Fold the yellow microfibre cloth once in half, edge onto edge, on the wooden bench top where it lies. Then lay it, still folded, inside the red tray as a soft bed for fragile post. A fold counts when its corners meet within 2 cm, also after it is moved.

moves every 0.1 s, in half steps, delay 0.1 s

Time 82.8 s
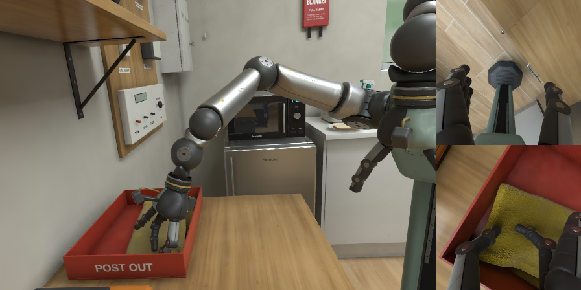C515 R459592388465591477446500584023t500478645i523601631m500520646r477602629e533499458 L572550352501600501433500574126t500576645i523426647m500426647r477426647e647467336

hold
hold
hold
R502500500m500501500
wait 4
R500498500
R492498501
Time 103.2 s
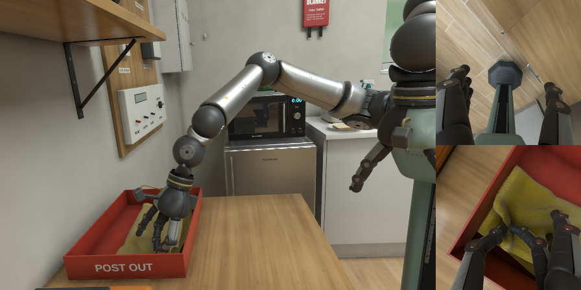C515 R460590387463591479447499585001t500490646i523579645m500509648r477577645e534496456 L572550352501600501433500574126t500576645i523426647m500426647r477426647e647467336

R509498489
R509498489498500500500
R507498491
R505498493
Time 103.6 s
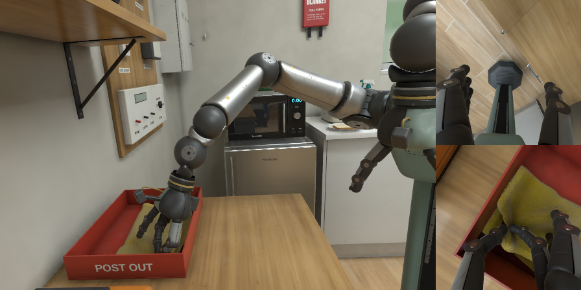C515 R461590385463590478447499585001t500490646i523579645m500509648r477577645e534496455 L572550352501600501433500574126t500576645i523426647m500426647r477426647e647467336

hold
hold
hold
R501486506493496495500
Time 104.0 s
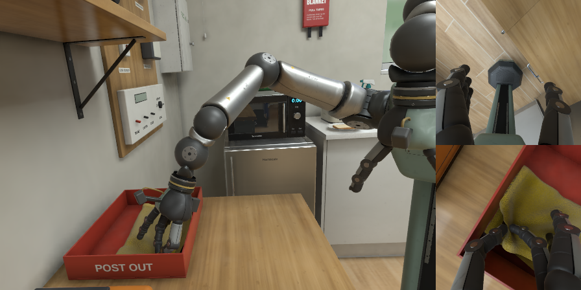C515 R462590384463590478447499585001t500490646i523579645m500509648r477577645e534496455 L572550352501600501433500574126t500576645i523426647m500426647r477426647e647467336

R499474512487492491500
R497468516485492489500
R499468514485490489500
R503468506483490490500
